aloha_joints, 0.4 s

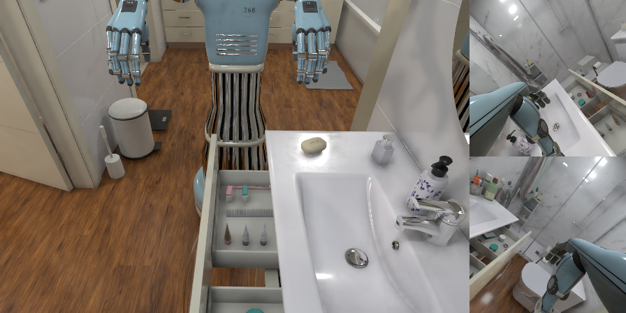R joints 60 92 -39 134 62 -71 65, 498 -233 1094, 0 0 -100, 100 0 0, 108, tips 16 23 126, 25 155 127, 7 155 127, -11 156 122, -28 156 103. L joints 82 84 -59 142 58 -80 82, 472 162 1090, 0 0 -100, -100 0 0, 108, tips 16 -23 126, 25 -155 127, 6 -155 127, -11 -156 122, -28 -156 103. Torso joints 393. Camera 1203 7 1404, -77 -1 -64, -1 100 1
[1.429, 1.461, -1.032, 2.473, 1.020, -1.396, 1.434, 1.00, 0.016, -0.023, 0.126, 0.025, -0.155, 0.127, 0.006, -0.155, 0.127, -0.011, -0.156, 0.122, -0.028, -0.156, 0.103, 1.051, 1.602, -0.682, 2.334, 1.086, -1.232, 1.143, 1.00, 0.016, 0.023, 0.126, 0.025, 0.155, 0.127, 0.007, 0.155, 0.127, -0.011, 0.156, 0.122, -0.028, 0.156, 0.103, 0.393]

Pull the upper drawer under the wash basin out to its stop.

[1.430, 1.462, -1.031, 2.472, 1.021, -1.396, 1.434, 1.00, 0.016, -0.023, 0.126, 0.025, -0.155, 0.127, 0.006, -0.155, 0.127, -0.011, -0.156, 0.122, -0.028, -0.156, 0.103, 0.974, 1.587, -0.707, 2.330, 1.017, -1.075, 1.032, 0.80, 0.016, 0.037, 0.127, 0.025, 0.137, 0.127, 0.007, 0.138, 0.127, -0.011, 0.138, 0.122, -0.027, 0.141, 0.106, 0.393]
